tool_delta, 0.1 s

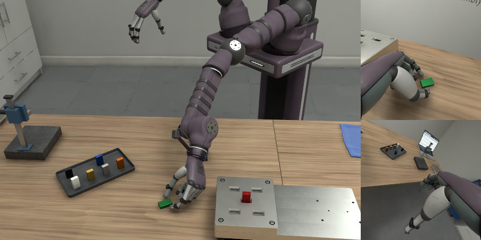R -154 564 1547, 0 100 0, -79 0 -62, 114, tips 15 -24 137, 21 109 141, 4 109 141, -13 110 136, -28 111 118. L -71 831 847, -65 71 -27, -38 -1 92, 22, tips 15 -15 139, 15 -68 140, 7 -35 80, -9 -32 70, -22 -32 62. Camera 849, -3 54 84, 100 5 0

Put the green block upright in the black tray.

R500500500 L495501504500500500501t500500500i500500500m500500500r500500500l500500500
